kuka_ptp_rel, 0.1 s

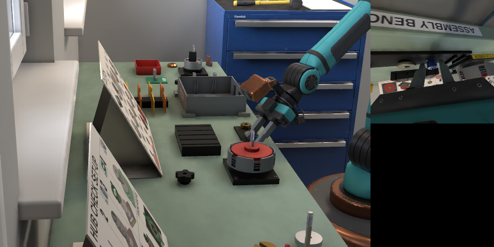R joints -38 -14 140 1 9 -1, 479 330 27, 56 45 -70, -62 78 0, 33. Base. Camera 531 2014 676, 8 -94 -34, -99 -10 3

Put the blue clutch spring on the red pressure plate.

PTP_REL {A1 -0.07, A2 0.08, A3 -0.03, A4 -0.19, A5 -0.01, A6 0.25}
GRIP(0.1)
